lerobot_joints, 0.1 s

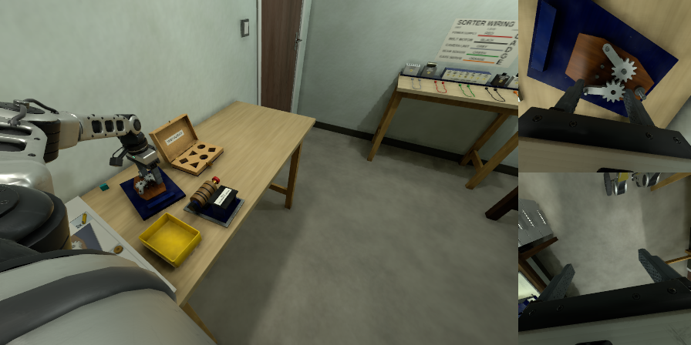R joints 153 64 -111 110 -51 115 -130, 302 -295 466, 0 0 -100, 0 100 0, 110. L joints 66 78 -99 48 109 -63 -30, 328 671 47, 0 0 -100, -7 100 0, 68. Torso joints 460. Base. Head 34 42. Camera 109 47 541, 62 42 -66, 57 -82 0
{"right_j1.pos": 152.9, "right_j2.pos": 63.7, "right_j3.pos": -110.6, "right_j4.pos": 109.7, "right_j5.pos": -51.2, "right_j6.pos": 114.8, "right_j7.pos": -130.3, "right_grip.pos": 100, "left_j1.pos": 66.1, "left_j2.pos": 78.0, "left_j3.pos": -98.6, "left_j4.pos": 47.9, "left_j5.pos": 109.3, "left_j6.pos": -63.3, "left_j7.pos": -30.2, "left_grip.pos": 62, "t1.pos": 460.2, "forward.pos": 0.0, "left.pos": 0.0, "turn_left.pos": 0.0, "pan.pos": 34.4, "tilt.pos": 41.6}

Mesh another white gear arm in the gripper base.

{"right_j1.pos": 152.9, "right_j2.pos": 63.6, "right_j3.pos": -110.6, "right_j4.pos": 109.7, "right_j5.pos": -51.2, "right_j6.pos": 114.7, "right_j7.pos": -130.2, "right_grip.pos": 100, "left_j1.pos": 65.7, "left_j2.pos": 78.0, "left_j3.pos": -98.6, "left_j4.pos": 47.9, "left_j5.pos": 109.5, "left_j6.pos": -62.9, "left_j7.pos": -30.2, "left_grip.pos": 53, "t1.pos": 460.2, "forward.pos": 0.1, "left.pos": 0.0, "turn_left.pos": 0.0, "pan.pos": 34.4, "tilt.pos": 41.5}
